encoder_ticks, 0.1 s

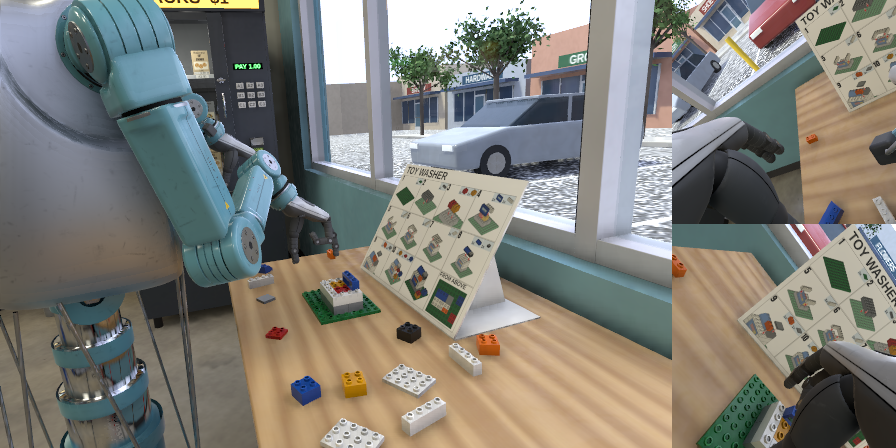R joints 20 5 -41 108 -24 -101 53, 434 -108 101, -5 -12 -99, 93 -37 0, 53, tips 15 0 124, 15 94 125, 6 43 74. L joints 18 -6 -27 137 -18 -115 15, 396 104 243, 0 0 -100, -100 0 0, 96, tips 15 12 123, 21 -106 124, 4 -106 125. Torso joints 318. Base. Camera -122 -809 385, 65 73 -24, 74 -67 -7
2270,2100,1579,3278,1772,896,2650,53,15,0,124,15,94,125,6,43,74,2256,1974,1739,3606,1838,737,2213,96,15,12,123,21,-106,124,4,-106,125,318,0,0,2048

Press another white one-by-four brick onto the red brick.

2259,2051,1522,3238,1740,919,2695,54,15,0,124,15,94,125,6,43,75,2256,1975,1739,3607,1838,736,2213,96,15,12,123,21,-106,124,4,-106,125,318,0,0,2048
